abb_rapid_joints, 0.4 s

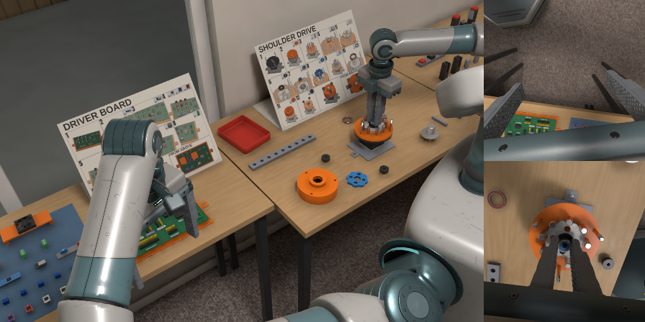R joints 99 81 -100 115 90 -88 -41, 469 -497 110, 0 0 -100, -97 25 0, 19. L joints 121 64 -88 117 117 -110 58, 447 364 358, 0 0 -100, 0 100 0, 128. Torso joints 640. Base. Camera -40 654 1046, 51 -54 -66, -77 -63 -8
T_ROB_R: MoveAbsJ [98.6,80.8,-100.5,115.1,90.1,-87.7,-41.2], vmax, fine, tool0;
T_ROB_R: g_MoveTo 18.9;
T_ROB_L: MoveAbsJ [121.4,64.3,-88.0,117.0,117.0,-110.1,57.8], vmax, fine, tool0;
T_ROB_L: g_MoveTo 128.0;
Set_torso [640.2];
Set_base [0.0,0.0,0.0];

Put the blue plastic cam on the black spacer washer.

T_ROB_R: MoveAbsJ [97.7,80.8,-100.8,115.1,89.5,-86.7,-41.1], vmax, fine, tool0;
T_ROB_R: g_MoveTo 0.4;
